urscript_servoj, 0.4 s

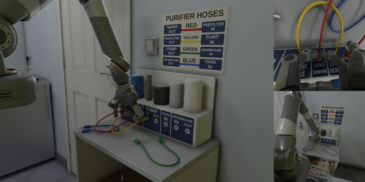R joints -22 44 -21 123 -60 -26 -12, 592 67 59, 37 17 -91, -15 98 12, 1, tips 0 -14 159, 30 95 176, 0 10 161, -30 92 177. Torso joints 830. Camera 40 -728 394, 57 79 -21, 81 -59 0
servoj([-0.3895, 0.7690, -0.3739, 2.1434, -1.0465, -0.4514, -0.2050])
rq_move(253)
set_thumb([0.000, -0.014, 0.159])
set_index([0.030, 0.095, 0.176])
set_middle([0.000, 0.010, 0.161])
set_ring([-0.030, 0.092, 0.177])
set_torso([0.830])

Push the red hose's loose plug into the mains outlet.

servoj([-0.3575, 0.7816, -0.3491, 2.0907, -1.1368, -0.4491, -0.1544])
rq_move(255)
set_thumb([0.000, -0.007, 0.154])
set_middle([0.000, -0.002, 0.154])
set_ring([-0.030, 0.094, 0.176])
